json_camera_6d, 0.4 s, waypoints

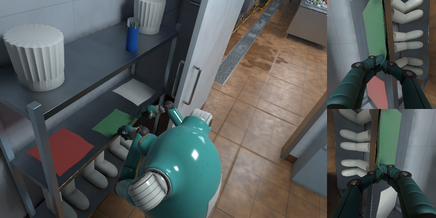R -161 42 1608, -82 25 51, -49 -77 -42, 0, tips 0 -8 146, 12 2 147, -12 3 147. L -264 146 1456, -65 6 76, 32 93 20, 0, tips 0 8 146, 12 -3 147, -12 -1 147. Camera 1950, 18 -75 -64
{"right": {"position": [-0.161, 0.042, 1.608], "rotation": [-0.284, 0.593, -0.754, -0.490, -0.765, -0.418], "gripper": 0.000, "thumb": [0.000, -0.008, 0.146], "index": [0.012, 0.002, 0.147], "middle": [-0.012, 0.003, 0.147]}, "left": {"position": [-0.264, 0.146, 1.456], "rotation": [0.690, -0.374, 0.620, 0.324, 0.925, 0.197], "gripper": 0.000, "thumb": [0.000, 0.008, 0.146], "index": [0.012, -0.003, 0.147], "middle": [-0.012, -0.001, 0.147]}}

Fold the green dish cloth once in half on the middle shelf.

{"right": {"position": [-0.192, -0.001, 1.603], "rotation": [-0.287, 0.594, -0.752, -0.628, -0.710, -0.320], "gripper": 0.000, "thumb": [0.000, 0.018, 0.131], "index": [0.012, -0.019, 0.136], "middle": [-0.012, -0.017, 0.136]}, "left": {"position": [-0.299, 0.103, 1.450], "rotation": [0.691, -0.366, 0.623, 0.422, 0.904, 0.064], "gripper": 0.000, "thumb": [0.000, -0.017, 0.131], "index": [0.012, 0.019, 0.136], "middle": [-0.012, 0.019, 0.136]}}
